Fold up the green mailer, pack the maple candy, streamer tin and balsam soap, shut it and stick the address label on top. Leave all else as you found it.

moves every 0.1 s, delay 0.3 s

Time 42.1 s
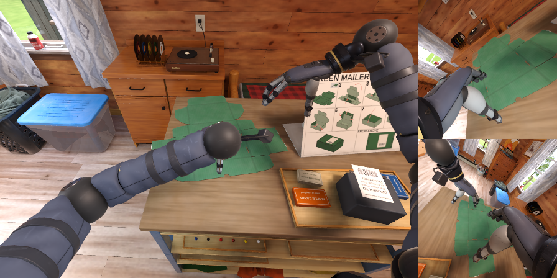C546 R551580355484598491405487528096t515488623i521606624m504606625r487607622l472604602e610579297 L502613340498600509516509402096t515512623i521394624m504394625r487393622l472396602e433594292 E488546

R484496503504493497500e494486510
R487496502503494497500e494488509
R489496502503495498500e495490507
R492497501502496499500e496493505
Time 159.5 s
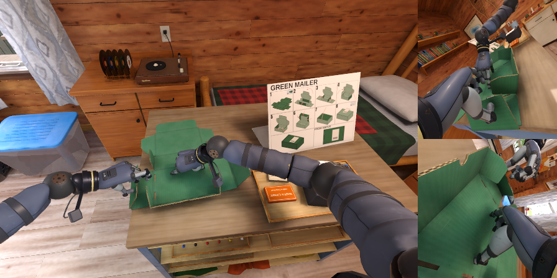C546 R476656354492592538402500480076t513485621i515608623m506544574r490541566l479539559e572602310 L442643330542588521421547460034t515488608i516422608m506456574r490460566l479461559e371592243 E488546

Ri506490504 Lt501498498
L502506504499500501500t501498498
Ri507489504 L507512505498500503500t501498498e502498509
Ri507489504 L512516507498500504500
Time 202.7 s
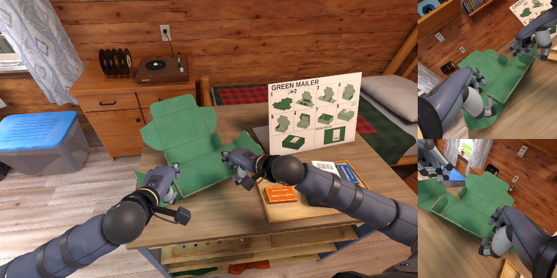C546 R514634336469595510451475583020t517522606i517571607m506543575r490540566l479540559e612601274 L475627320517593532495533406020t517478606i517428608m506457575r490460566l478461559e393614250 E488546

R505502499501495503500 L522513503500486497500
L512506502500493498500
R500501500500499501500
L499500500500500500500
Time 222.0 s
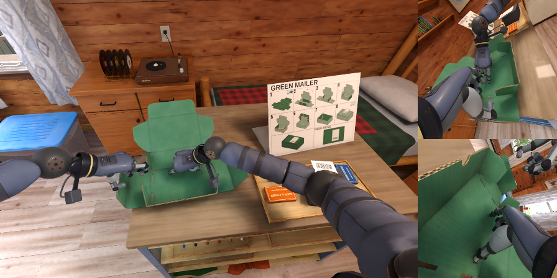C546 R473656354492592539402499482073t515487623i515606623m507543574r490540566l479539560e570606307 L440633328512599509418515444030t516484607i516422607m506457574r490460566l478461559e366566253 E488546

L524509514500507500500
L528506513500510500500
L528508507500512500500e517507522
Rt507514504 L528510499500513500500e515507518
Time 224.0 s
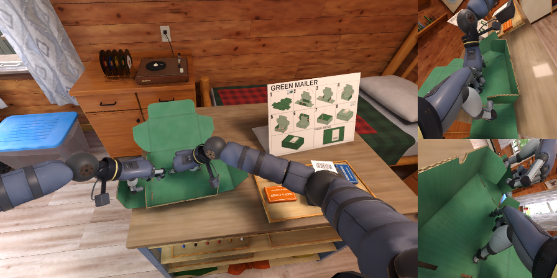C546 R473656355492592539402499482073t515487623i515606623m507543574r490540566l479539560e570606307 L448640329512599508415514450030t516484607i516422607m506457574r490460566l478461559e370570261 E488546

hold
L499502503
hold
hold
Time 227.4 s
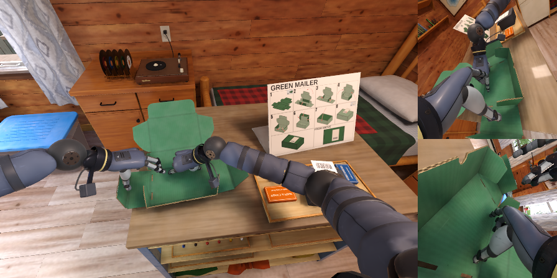C546 R473656354492592539402499482073t515486622i515606623m507543574r490540566l479539560e570606307 L447629328512599507414514451096t516510624i523395624m506403627r490460566l478461559e368565259 E488546

Ri508485504 L494500522500506503500t500493502i500503501m500503500
L489499542501512506500t500484502i500512501m500512500
L488498551501514507500t500484501m500512500
L488499550500514507500i500509499m500512500
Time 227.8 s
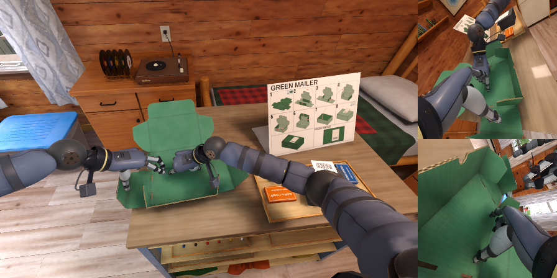C546 R473656355492592539402499482073t515486622i515606623m507543574r490540566l479539560e570606307 L447629329511599507413513452096t515512623i523396625m506394625r490460566l478461559e368565259 E488546

L487500548501514507500t500491499i501508499m500512500e530500537
Rt507512503 L488506545501512507500t500487500i501510500m500512500e532502534
L491519534501507504500t500486500i500512500m500512500e527508525
L495532520500503502500t500489500i500512500m500512500
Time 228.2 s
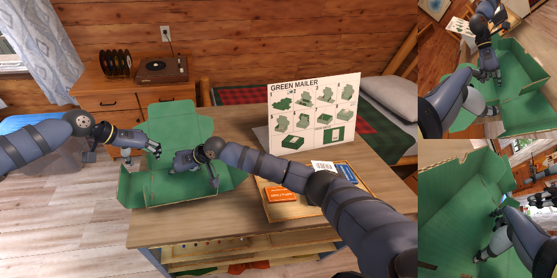C546 R473656354492592539402499482073t515486622i515606623m507543574r490540566l479539560e570606307 L442627346504600507405506468073t515496625i523409626m506407625r490460566l478461559e377567272 E488546

L496535510t500491500i500512500m500512500
Rt507511503 L498529504t500500499i500502500m500502500
L499518503t501489498i499506499m500506498r500499498l501500499
Lt500498500i500505500m500504500r500499500l501500500
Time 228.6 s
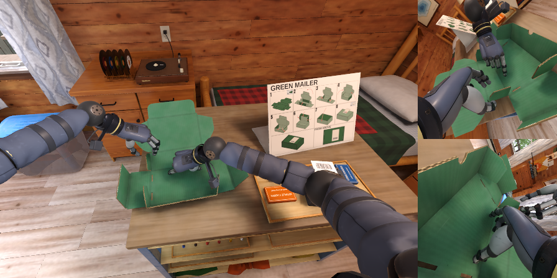C546 R473656354492592539402499482073t515486622i515606623m507543574r490540566l479539560e569606307 L438636360498600507402500480040t515480624i524424626m506425626r490460566l478461559e389571282 E487546

Rt506512503
Rt506512503 L499502502t500498500i500502500m500501500
Lt501484496i499508498m500507497r500500497l500500498
Lt500497500i500506500m500505500r500501500l500500501
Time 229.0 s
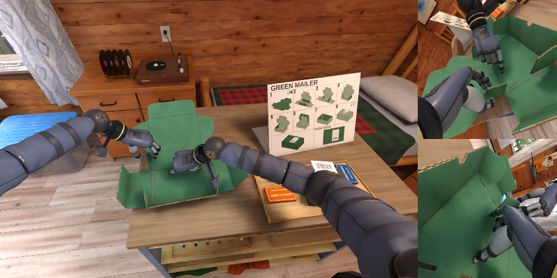C546 R473656354492592539402499482073t515486622i515605623m507543574r490540566l479539560e570606307 L438641360498600508402500480027t515473623i523431625m506431625r490460565l479461559e391575283 E488546

Rt505511503 Lt499500501m500503501l500500501
Lt499503503i501502501m500502502r500500501
Lt500499501i500505500m500504500
Lt500496500i500506500m500505500
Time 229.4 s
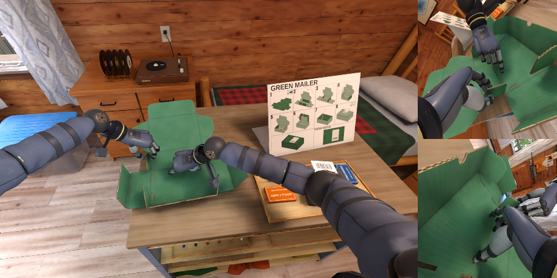C546 R473656354492592539402499482073t515486622i515605623m507543574r490540566l479539560e570606307 L438641360498600508402500480015t515467623i523438625m506437624r490460565l479461559e391575283 E488546

Rt505511503 Lt500494500i500506500m500505500
Li500506500m500505500
Rt504511503 Lt500495500i500506500m500505500
Lt500495500m500505500
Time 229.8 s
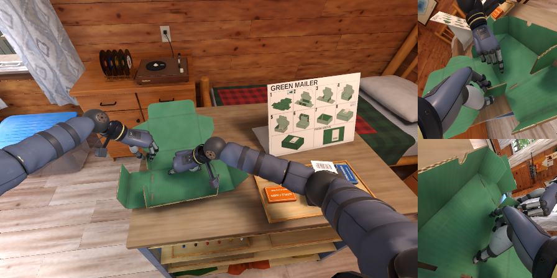C546 R473656354492592539402499482073t515486622i515605623m507543574r490540566l479539560e570606307 L438641360498600508402500480010t515467624i524443626m506441625r490460566l479461560e391575283 E488546

Lt500497499i499503499m500501500
Lt501489496i498506497m500503497r500500499l500500498
Rt505510502 Lt502482493i497509496m499506496r500500497
Lt502479492i497510496m499508496l501500497
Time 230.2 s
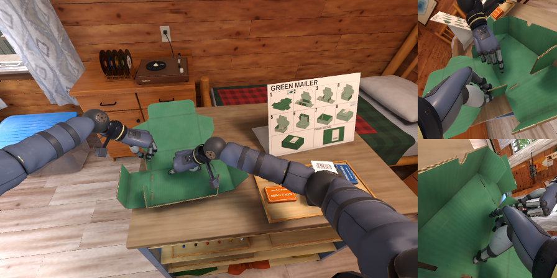C546 R473656354492592539402499482073t514486622i515605623m507543574r490540566l479539560e570606307 L438641360498600508402500480001t515463625i524448626m506447626r490460566l479461560e391575283 E488546

Li497511495m499508496r500500497
Lr500500497l501500498
Lr500500497l500500498
Rt504508502 Lr500500497l500500498
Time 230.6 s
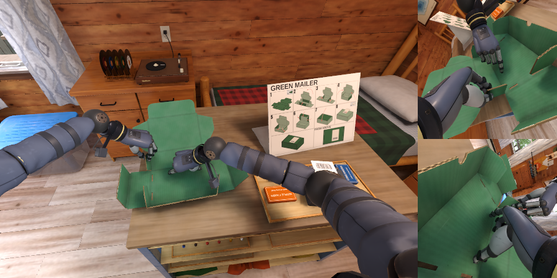C546 R473656354492592539402499482073t514487622i515606623m507543574r490540566l479539560e570606307 L438641360498600508402500480000t515461624i524448626m506447625r490460563l479461557e391575283 E488546

hold
L500501500r500499497l500499498
L502501492
L503501486
L503503483m500507497r499499499l500499498
L503506482e487497489
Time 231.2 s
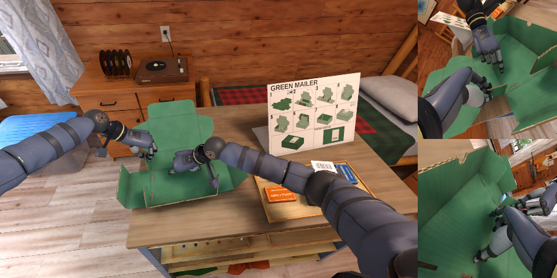C546 R473656354492592539402499482073t514487622i515606623m507543574r490540566l479539560e570606307 L438641360498600508402500480000t515461624i524448625m506447624r491460559l479460554e390575283 E488546

L503508483e489498490
Rt505508502 L503510484t504481492r500499499l500499499e491500491
L503513485
L503512489
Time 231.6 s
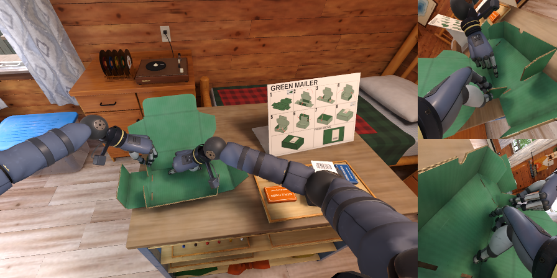C546 R473656354492592539402499482073t514487622i515606623m507543574r490540566l479539560e570606307 L440641352498600509402500480000t514461624i524448625m506448624r490459557l478459551e385574278 E488546

L501508495
Rt504507501 L500505500
hold
hold
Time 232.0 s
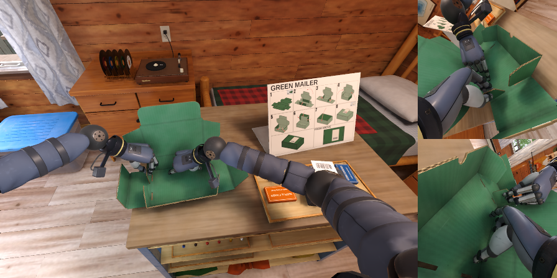C546 R473656354492592539402499482073t514487622i515606623m507543574r490540566l479539560e570606307 L442644345498600509402500480000t513461624i524449625m506448624r490458556l478458551e381574275 E488546

Rt506507502 L499507502
Rt505506501 L499511502t507472487i496515493m499510495r500499500
L499514502t507469485i495517492m499511494
L499516502
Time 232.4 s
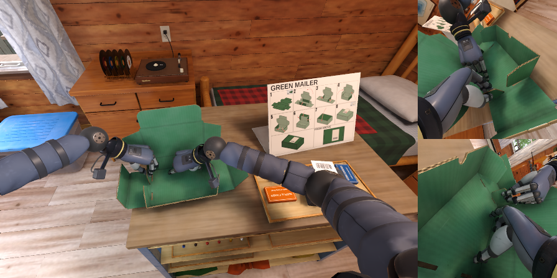C546 R473656354492592539402499482073t514486622i515606623m507543574r490540566l479539560e570606307 L442645345498600509402500480000t513461624i524449625m506448624r490458556l478458551e381574274 E488546

L499516502t505469485i493514494m498512494
Li494515493
Rl499500500
L498515503
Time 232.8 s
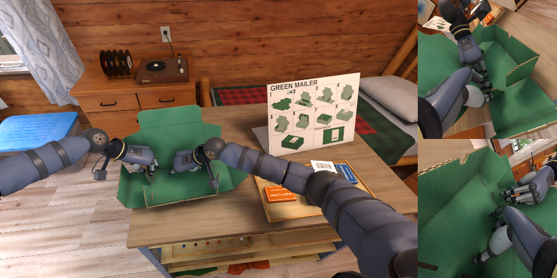C546 R473656355492591540402499482073t513486621i515606623m507543574r490540566l479539560e570607307 L442646346498600510402500480000t514461624i525449625m507449623r490457556l478458550e381575275 E488546

hold
hold
hold
hold
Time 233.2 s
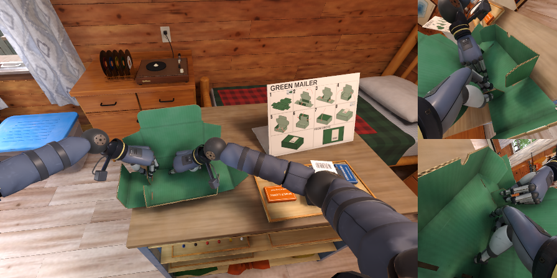C546 R473656355492591540402499482073t513486621i515606623m507543574r490540566l479539560e570607307 L442646346498599510402500480000t514461624i527451625m507449623r490457556l478458550e381575275 E488546

R504498499498498496500
R505476496499498496500
R507459493t501501501i506489503l501500500
R509451488499501500500t497498501i497507499e518481508
R513457486497504501500i495513497
R513466488496508502500t498498500i494512497
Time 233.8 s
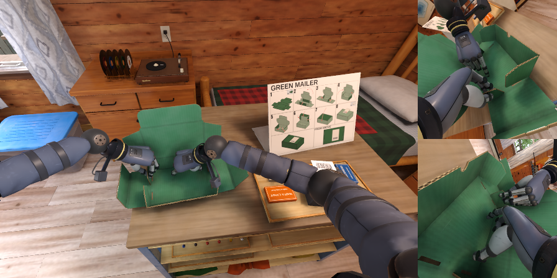C546 R475652353494592540402502481062t518491623i522593627m507543574r490540566l478539560e572605307 L442646345499600510402501480000t515461624i527450625m507449623r490457556l479458550e381575274 E488546

R510477492496513504500i495506498
R507487497497517506500i497502499
R505493499497518507500
R505495500497517507500
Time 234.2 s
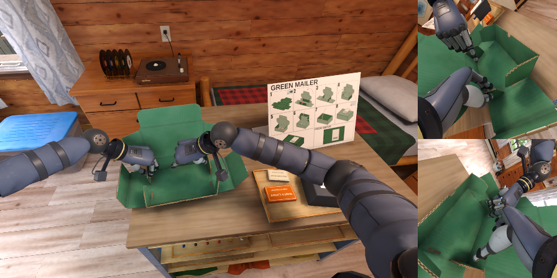C546 R480633346494592538401500487069t516489623i518604625m507543574r490540566l479539560e580599309 L442646345498599510402500480000t515461624i527450625m507449623r490457556l479458550e381575274 E488546

R504496501497517506500
R503498502497518506500
R503498502497518507500
R503498502498517507500
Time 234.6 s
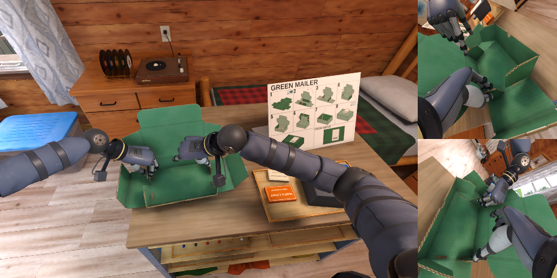C546 R483628344494593536401490512071t515488623i515606624m507543574r490540566l479539560e583602305 L442646345498599510402500480000t515461624i527450625m507449623r490457556l479458550e381575274 E488546

R504498502498517506500
R503499502497517506500
R503499502497518506500
R503499503498518506500
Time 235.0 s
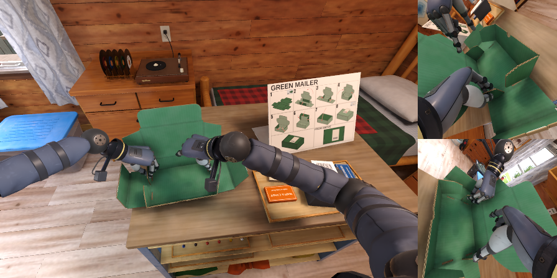C546 R484626343494594533409481537071t515488623i515606624m507543574r490540566l479539560e584607300 L442646345498599510402500480000t515461624i527450625m507449623r490457556l479458550e381575274 E488546

R503499503498517506500
R503499503498517507500
R503499504498518507500
R502499505498518506500
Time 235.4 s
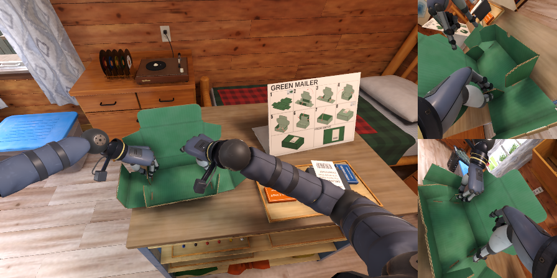C546 R486625343493595532424475560071t515488623i515606624m507543574r490540566l479539560e581613296 L442646345498599510402500480000t515461624i527450625m507449623r490457556l479458550e381575274 E488546

R502499507497517506500
R502499509498517506500
R501499515499517506500
R498499521499515506500
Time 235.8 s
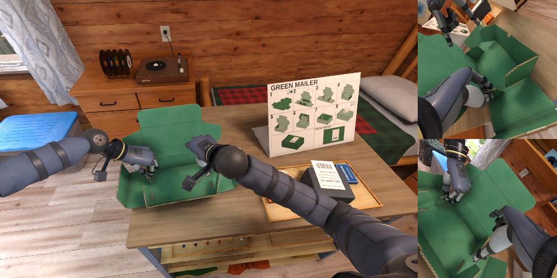C546 R487623343492595531445470578071t515488623i515606624m507543574r490540566l479539560e576618291 L442646345498599510402500480000t515461624i527450625m507449623r490457556l479458550e381575274 E488546

R495501531500509504500
R493501538502504502500
R492501542503501501500
R492501540503500501500e494491514
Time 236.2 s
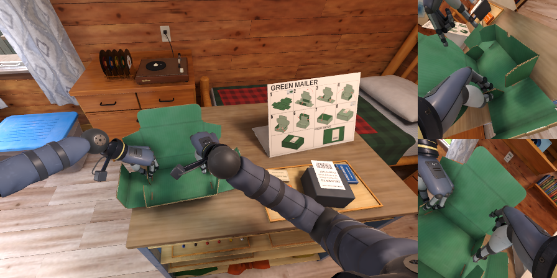C546 R488622348490594531468467589071t515488623i515606624m507543574r490540566l479539560e569622290 L442646345498599510402500480000t515461624i527450625m507449623r490457556l479458550e381575274 E488546

R495501526
R498502508i500504499
R502503487499500500500i500504499
R506502473497500499500i500504499
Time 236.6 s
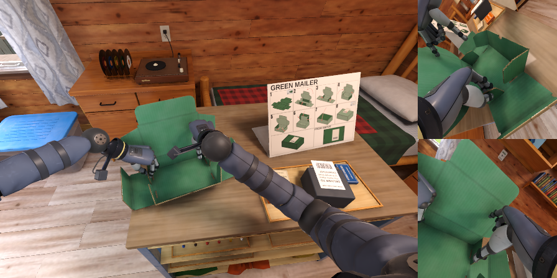C546 R485621361489593534472464589070t515488623i516603625m507543574r490540566l479539560e564619294 L442646345499600509402500479000t515461624i528449625m507450623r490457556l478458550e381575274 E488546

R508502466495501498500i500502499
R510502465495503498500i500499500
R516503462495507499500
R523503459495512499500e507510481
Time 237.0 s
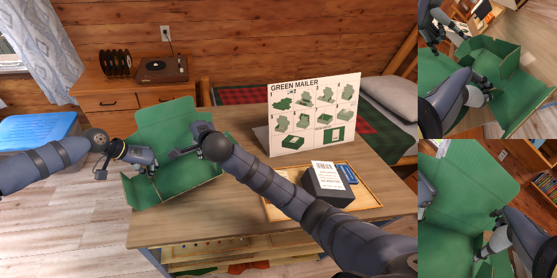C546 R486622359489593534472464589072t515488623i515607623m507543574r490540566l479539560e566620293 L442646345498600509402500479000t515461624i527450625m507450623r490457556l478458550e382575274 E488546

R528503458494515499500i500503499e506509481
R528503462494515498500
R518503477496510498500
R506502493498504499500
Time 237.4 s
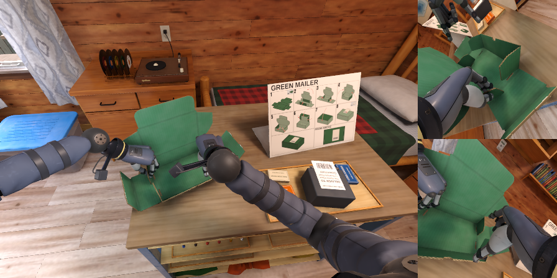C546 R493622342493596529480471594069t515488623i515602625m507543574r490540566l479539560e568624286 L442646345498600509402500479000t515461624i527450625m507450623r490457556l478458550e382575274 E488546

hold
R499502502
hold
Ri501502499m499500504r500500501
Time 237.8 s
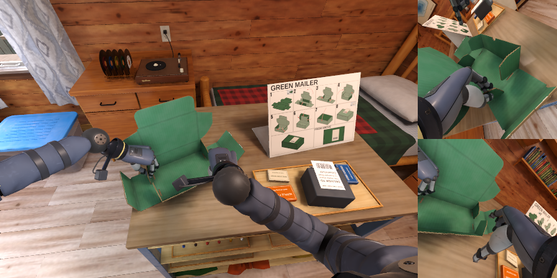C546 R501623331498597525494475597070t515488623i515604624m507543574r490540566l479539560e570627280 L442646345498600509402500479000t515461624i527450625m507450623r490457556l478458550e382575274 E488546

R499501502i503502500m499503520r500499513l500499504
Ri504502500m498524542r498511539l500500525
Ri504503500m498555544r495544552l497523545
Ri503501500m499552527r496567538l491558539
